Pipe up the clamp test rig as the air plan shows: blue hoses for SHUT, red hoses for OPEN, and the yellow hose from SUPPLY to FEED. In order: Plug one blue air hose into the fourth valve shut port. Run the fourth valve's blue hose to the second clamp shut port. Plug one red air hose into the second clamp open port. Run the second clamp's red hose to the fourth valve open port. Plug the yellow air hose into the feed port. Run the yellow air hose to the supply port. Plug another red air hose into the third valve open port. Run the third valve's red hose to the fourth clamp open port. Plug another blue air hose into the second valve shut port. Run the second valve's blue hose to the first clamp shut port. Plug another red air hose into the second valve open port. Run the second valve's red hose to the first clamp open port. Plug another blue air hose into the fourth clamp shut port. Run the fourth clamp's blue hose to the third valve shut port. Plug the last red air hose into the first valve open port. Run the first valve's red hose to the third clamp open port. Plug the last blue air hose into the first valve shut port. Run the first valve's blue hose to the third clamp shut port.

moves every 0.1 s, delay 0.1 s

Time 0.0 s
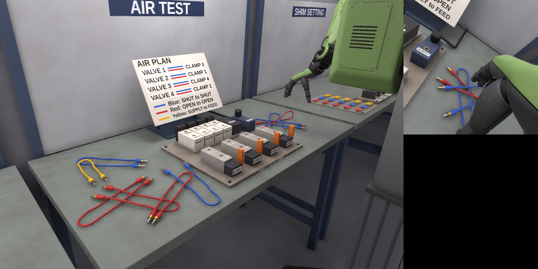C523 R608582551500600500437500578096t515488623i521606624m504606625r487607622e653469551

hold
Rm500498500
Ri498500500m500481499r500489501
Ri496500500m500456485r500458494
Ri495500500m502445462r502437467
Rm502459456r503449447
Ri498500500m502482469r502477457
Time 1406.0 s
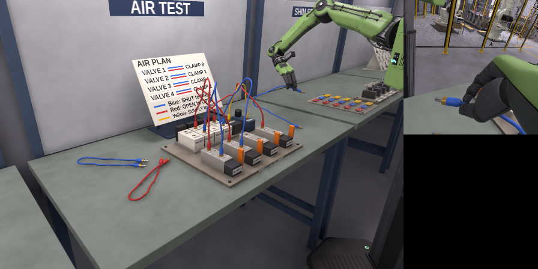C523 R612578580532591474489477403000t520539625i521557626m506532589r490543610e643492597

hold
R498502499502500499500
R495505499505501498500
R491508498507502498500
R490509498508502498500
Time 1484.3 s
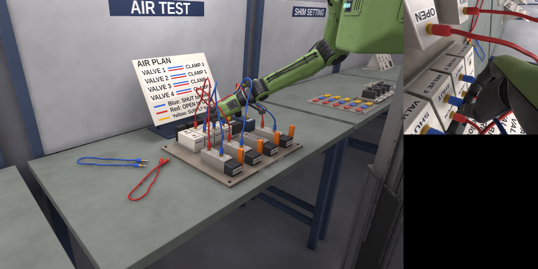C523 R515598522448558563428510431000t519539624i520557625m506533591r490540609e616526504

Rt502509497
hold
Rt503509497
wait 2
R502501504
R502497504e501493500
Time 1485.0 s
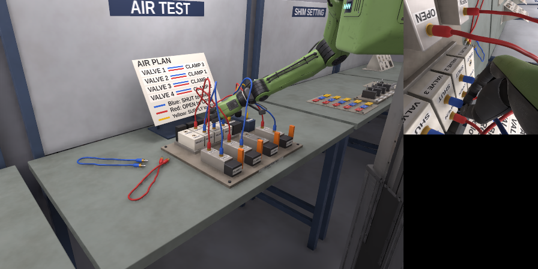C523 R515598522448559563428510431000t517538624i520555624m505533591r490540609e616526504

R502496503
Re501496498
hold
hold
hold
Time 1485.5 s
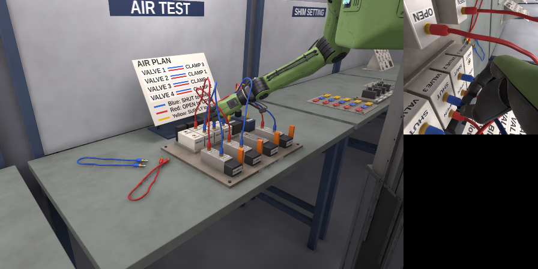C523 R515597522449559563428510432000t518538625i521555624m505533591r489540609e617524504

hold
hold
R500498501
R500497501
hold
hold
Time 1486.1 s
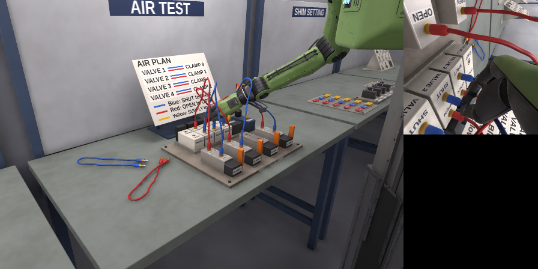C523 R515596522449559562428510432000t518538625i521555624m505533591r489540609e617524504

hold
R500500501
R500504501
R500507501e500507499
R500506501
R501505502
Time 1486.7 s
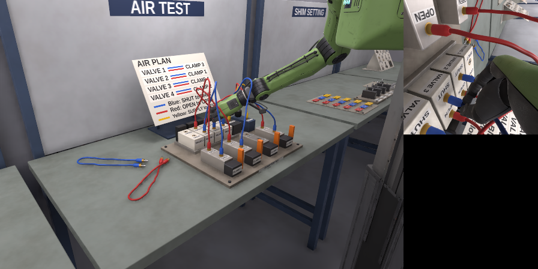C523 R515597522449559563428510432000t518538625i520554624m505533591r489540609e617525503

hold
hold
hold
Rt502494500i500506500r497511508
Ri499508500r496513508
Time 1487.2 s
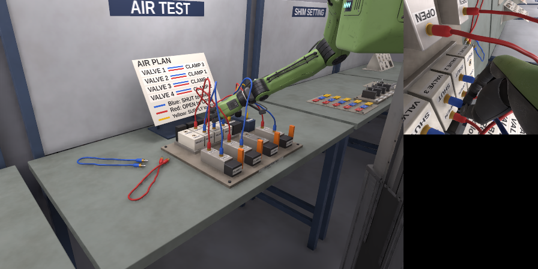C523 R515598522449558563428510432000t518538625i520554624m505533591r489540609e616526504

Rr497514508
Ri499508499r500514505
Ri499508499r501514504
Ri500503500r502513503
Ri501499501r501513502
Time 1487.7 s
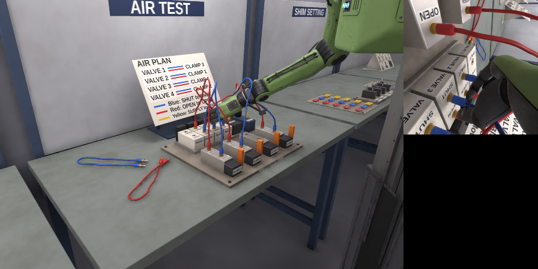C523 R515599523449559563427510432003t519532625i519567623m506533591r487563620e617526504

Ri502496501
Ri501497501
Ri501499501
hold
hold
hold
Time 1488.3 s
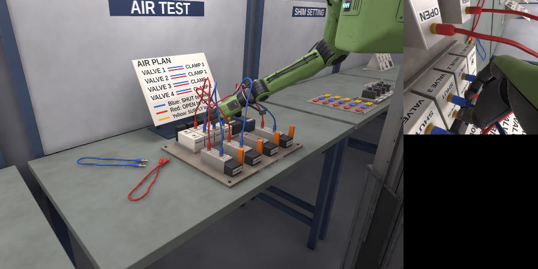C523 R515599523449559563427510432002t519532624i521564625m506533591r487574622e617526504

hold
R501499499
R503498498499499499500
R504497496499499498500
R505496495499499498500
R506496494499499497500
R507495494499499496500
